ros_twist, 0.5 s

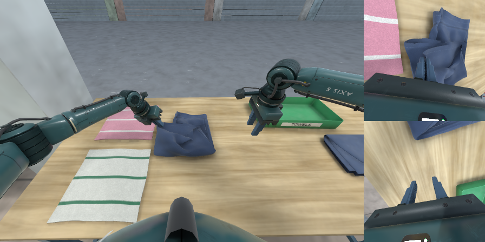R 484 -256 982, 10 0 -100, 100 -1 10, 40. L 617 102 870, 25 -43 -87, -27 -89 36, 3. Base. Head 0 42. Camera 113 0 1347, 74 0 -67, 0 -100 0

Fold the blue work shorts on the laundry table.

right_twist: {linear: {x: 0.000, y: 0.000, z: 0.000}, angular: {x: 0.00, y: 0.00, z: 0.00}}
right_gripper: {position: 0.040}
left_twist: {linear: {x: 0.024, y: 0.017, z: -0.021}, angular: {x: -0.13, y: 0.12, z: 0.18}}
left_gripper: {position: 0.000}
cmd_vel: {linear: {x: 0.000, y: 0.000}, angular: {z: 0.000}}
head: {pan: 0.00, tilt: 0.00}
